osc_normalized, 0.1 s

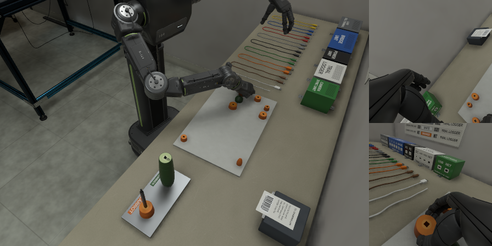R 508 101 25, -27 38 -88, 82 57 0, 35, tips 13 14 104, 20 62 106, 5 62 105, -8 34 53, -18 33 48. L 566 109 371, 0 0 -100, -100 0 0, 81, tips 13 10 103, 18 -89 104, 3 -90 105, -11 -90 102, -24 -88 86. Base. Camera 951 -752 828, -47 47 -75, 71 70 0

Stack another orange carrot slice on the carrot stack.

[0.004, -0.003, 0.009, 0.000, 0.000, 0.000, 0.51, 0.000, 0.000, 0.000, 0.000, 0.000, 0.000, 0.000, 0.000, 0.000, 0.000, 0.000, -0.009, 0.000, 0.000, 0.000, 0.000, 0.000, 0.000, 0.000, 0.000, 0.000, -1.00, 0.000, 0.000, 0.000, 0.000, 0.000, 0.000, 0.000, 0.000, 0.000, 0.000, 0.000, 0.000, 0.000, 0.000, 0.000, 0.000, 0.000, 0.000]
